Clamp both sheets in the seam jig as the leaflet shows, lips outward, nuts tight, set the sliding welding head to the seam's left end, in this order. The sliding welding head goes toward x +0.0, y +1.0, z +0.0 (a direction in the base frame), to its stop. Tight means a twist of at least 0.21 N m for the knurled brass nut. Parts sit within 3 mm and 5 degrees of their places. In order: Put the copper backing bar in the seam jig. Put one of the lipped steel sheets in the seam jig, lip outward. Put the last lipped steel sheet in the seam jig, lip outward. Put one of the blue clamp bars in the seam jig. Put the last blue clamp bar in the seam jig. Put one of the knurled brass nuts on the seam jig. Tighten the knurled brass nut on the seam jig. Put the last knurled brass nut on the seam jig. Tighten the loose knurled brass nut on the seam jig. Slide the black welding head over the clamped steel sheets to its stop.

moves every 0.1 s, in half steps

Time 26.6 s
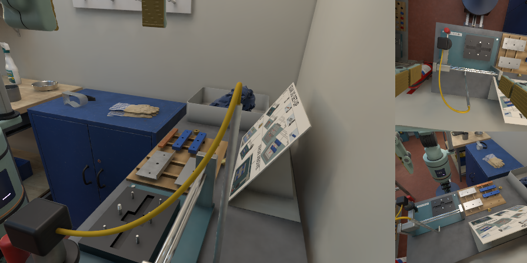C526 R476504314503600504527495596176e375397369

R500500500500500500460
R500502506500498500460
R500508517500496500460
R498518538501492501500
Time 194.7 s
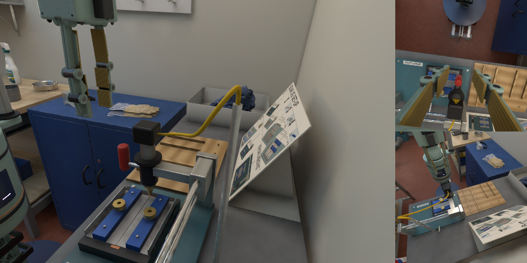C526 R443544372503600504527495596060e353388392

hold
hold
hold
hold
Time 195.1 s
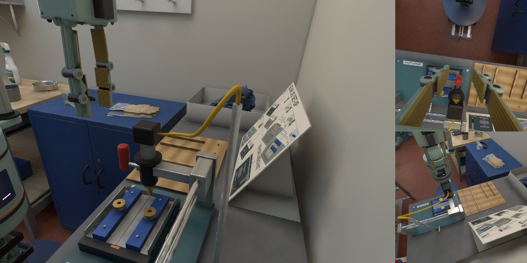C526 R443544372503600504527495596060e353388392

done
